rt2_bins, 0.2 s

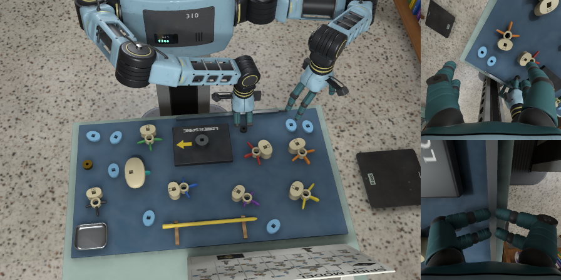R 274 173 -2, 0 0 -100, -100 0 0, 4, tips 19 -7 106, 19 13 108, -19 13 108, -19 -7 106. L 352 345 179, 0 0 -100, 57 -82 0, 112, tips 19 66 131, 19 -66 131, -19 -66 131, -19 66 131. Base. Camera 1106 1 1219, -53 5 -85, 8 100 1

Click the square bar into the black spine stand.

0 128 128 143 130 128 128 255 128 127 129 128 128 128 128 128 128 128 128 129 129 128 128 128 128 128 0 128 128 128 128 128 128 128 128 128 128 128 128 128 128 128
